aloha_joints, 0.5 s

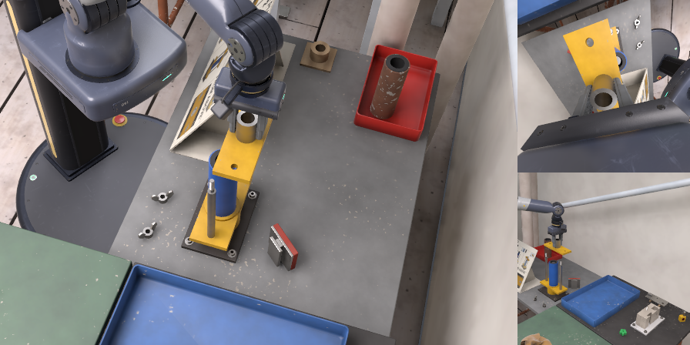R joints 1 27 72 0 81 -121, 529 -11 1076, 0 0 -100, -87 -49 0, 38. Torso joints 490. Base. Camera 1044 -571 2080, -36 42 -83, 70 72 6
[0.024, 0.477, 1.251, 0.000, 1.413, -2.111, 0.34, 0.490, 0.000, 0.000, 0.000]

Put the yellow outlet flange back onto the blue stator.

[0.081, 0.426, 1.403, -0.002, 1.313, -2.167, 0.25, 0.491, 0.000, 0.000, 0.000]
